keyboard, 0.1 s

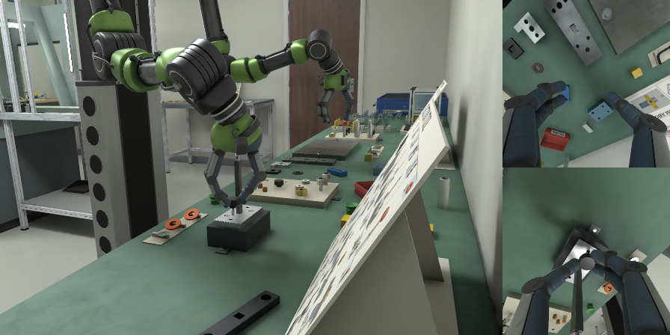R -38 219 712, -8 99 7, -97 -6 -24, 15, tips 0 -17 145, 12 15 146, -12 15 146. L 272 148 1321, 0 100 0, 90 0 44, 60, tips 0 39 146, 12 -38 146, -12 -38 146. Base. Camera 313, -1 23 97, 100 3 0

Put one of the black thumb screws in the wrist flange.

R> a2 f2 w1 x15 L> x1
